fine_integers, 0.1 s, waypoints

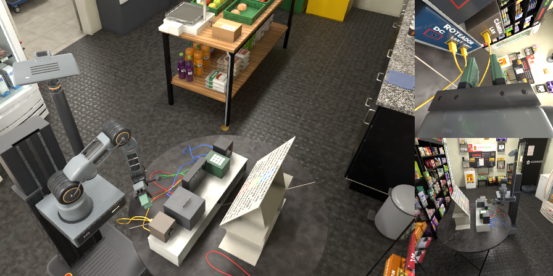R 275 235 136, 85 -52 -6, -11 -29 95, 26. Base. Camera 1055 -321 1535, -42 56 -72, 79 61 1
27545,23451,13616,16223,6083,10054,2592,0,0,0

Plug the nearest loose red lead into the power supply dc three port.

25197,24924,12704,16691,3652,9906,2592,1,1,-4
